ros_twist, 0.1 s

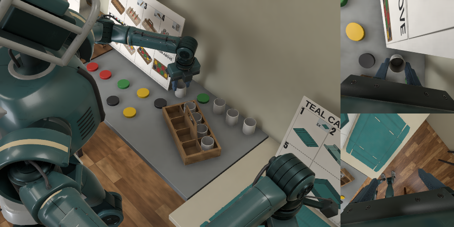R 500 -344 343, 0 0 -100, 0 -100 0, 110. L 406 427 48, -6 18 -98, 95 32 0, 41. Base. Camera 269 -727 1124, 6 68 -73, 100 -8 1

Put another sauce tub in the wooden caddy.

right_twist: {linear: {x: 0.000, y: 0.000, z: 0.000}, angular: {x: 0.00, y: 0.00, z: 0.00}}
right_gripper: {position: 0.110}
left_twist: {linear: {x: 0.000, y: 0.000, z: 0.020}, angular: {x: 0.00, y: 0.00, z: 0.00}}
left_gripper: {position: 0.038}
cmd_vel: {linear: {x: 0.000, y: 0.000}, angular: {z: 0.00}}
